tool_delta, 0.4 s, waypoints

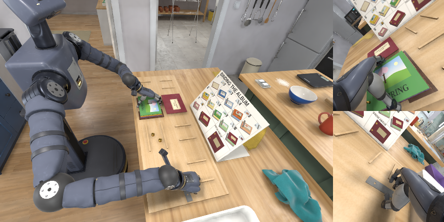R 135 700 255, 0 100 0, 95 0 30, 20, tips 17 22 106, 17 72 108, 7 43 74, -10 41 66, -21 40 59. L -58 695 737, 4 100 -5, -97 3 -23, 96, tips 15 25 116, 21 -117 117, 5 -118 119, -12 -118 116, -28 -106 101. Base. Camera 725, 5 71 71, 100 -7 0

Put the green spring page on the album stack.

R500500504500500500501t500500500i500500500m500501499r500500500l500500500 L500501500499500500500t500499500i500502501m499502500r500502501l499498498 B500500500
